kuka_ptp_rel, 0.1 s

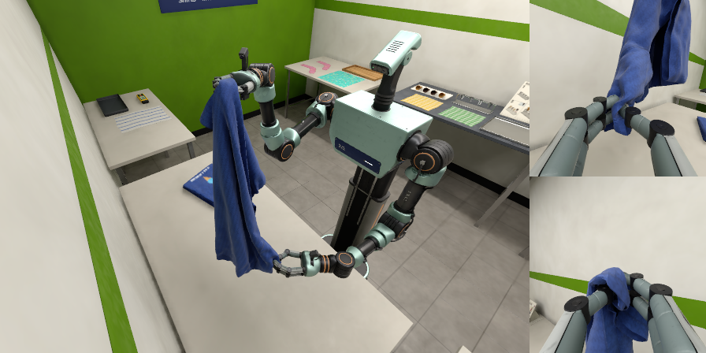R joints 71 -8 100 26 -74 84, 662 -77 1665, 84 52 16, 52 -85 0, 0, tips 0 -4 146, 12 7 147, -12 6 147. L joints 3 2 94 90 -35 7, 627 113 1111, 81 -58 8, -58 -81 1, 0, tips 0 7 147, 12 -6 148, -12 -6 148. Torso joints 849. Base. Camera 912 438 1895, -44 -61 -67, -81 59 0

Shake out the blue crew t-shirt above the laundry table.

R: PTP_REL {A1 -0.52, A2 2.53, A3 0.67, A4 2.08, A5 -0.26, A6 0.40}
L: PTP_REL {A1 0.17, A2 2.36, A3 1.16, A4 0.04, A5 0.34, A6 2.48}
